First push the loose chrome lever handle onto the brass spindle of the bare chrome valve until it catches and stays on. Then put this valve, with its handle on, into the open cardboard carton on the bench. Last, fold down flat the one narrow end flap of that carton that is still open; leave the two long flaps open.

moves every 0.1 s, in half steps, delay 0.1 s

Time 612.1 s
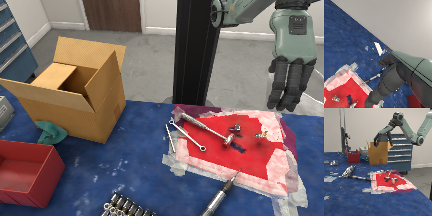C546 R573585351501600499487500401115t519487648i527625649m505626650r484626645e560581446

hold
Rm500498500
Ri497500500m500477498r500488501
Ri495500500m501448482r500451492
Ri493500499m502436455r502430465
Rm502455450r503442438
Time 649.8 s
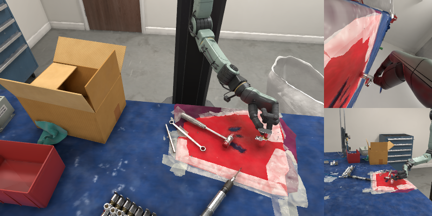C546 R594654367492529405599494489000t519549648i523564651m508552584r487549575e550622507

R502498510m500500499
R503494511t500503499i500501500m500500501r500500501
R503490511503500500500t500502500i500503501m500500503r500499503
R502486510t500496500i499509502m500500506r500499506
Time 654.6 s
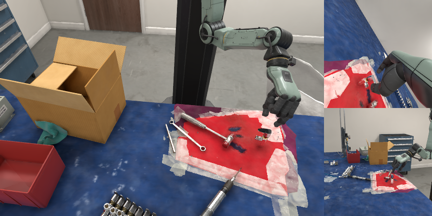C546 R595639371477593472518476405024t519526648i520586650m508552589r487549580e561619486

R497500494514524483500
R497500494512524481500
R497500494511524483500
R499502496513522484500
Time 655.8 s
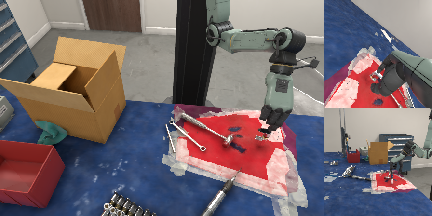C546 R595642370501600499473499404024t519526648i520586650m508552589r487549580e565615473

hold
hold
R500500500
R500502500
R500504500
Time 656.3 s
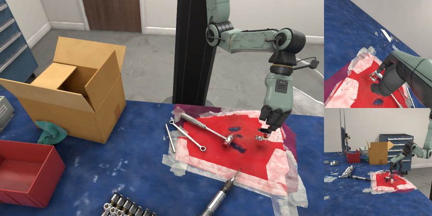C546 R595642370501600499472500404024t519526648i520586650m508552589r487549580e565615472

R500506500
R500508500
R500508500
R501510501
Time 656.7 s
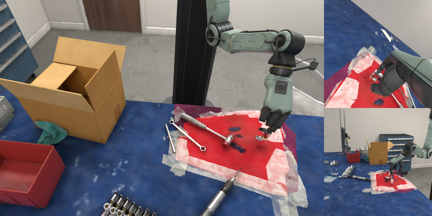C546 R595644370501600499472500404024t519526648i520586650m508552589r487549580e565615473

R500512503
R500514503
R500516500
R500516500
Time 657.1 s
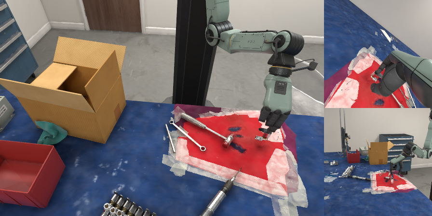C546 R595644370501600498472498404024t519526648i519586650m508552589r487549580e565615473

R500516503
hold
hold
R499516501i500502500
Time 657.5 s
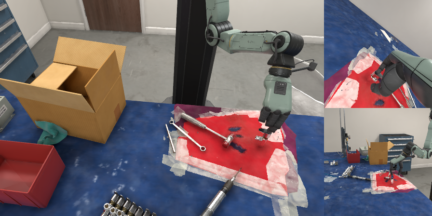C546 R595644370501600497472498404024t519526648i520585650m508552589r487549580e565615474

hold
R500518503
R499518504
R497522503
R497524503
R497526503i499502501
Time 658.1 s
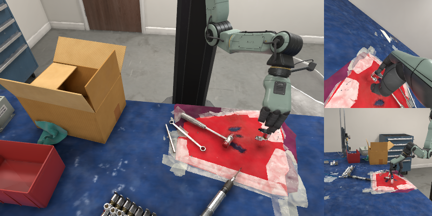C546 R595645370501600497472497404024t519526648i520586649m508552589r487549580e565615474

R497528503
hold
R497530503i499503502
hold
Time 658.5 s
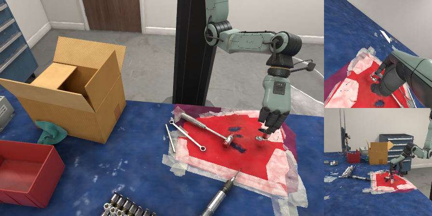C546 R595645370501600496472496404023t519526648i520585649m508552589r487549580e565616474

hold
Ri499503501
hold
hold
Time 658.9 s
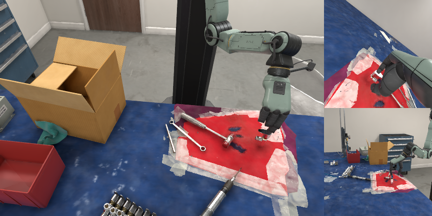C546 R595644369501600495472496404024t519526648i519586650m508552589r487549580e564616474

hold
Ri500502500
Ri500501500
R499532507
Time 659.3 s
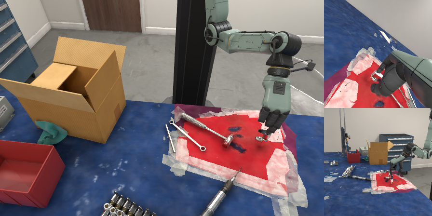C546 R594645369501600495472496404025t519526648i519588650m508552589r487549580e564616475

R500532508
R499532510i500499500
R499534510
R499536507i500500501
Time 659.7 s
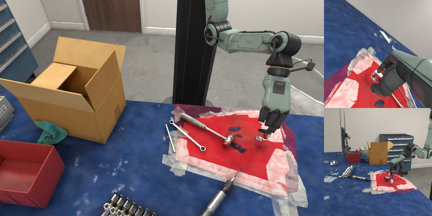C546 R595645370501600495472495404024t519526648i520587650m508552589r487549580e564616475

R499538507
R497540509
R499542510
hold
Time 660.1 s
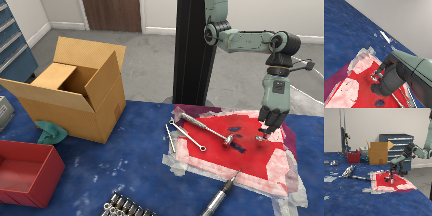C546 R595645370501600494472495404025t519526648i520587650m508552589r487549580e564616476

Ri499499501
Ri500498501
hold
R499544507
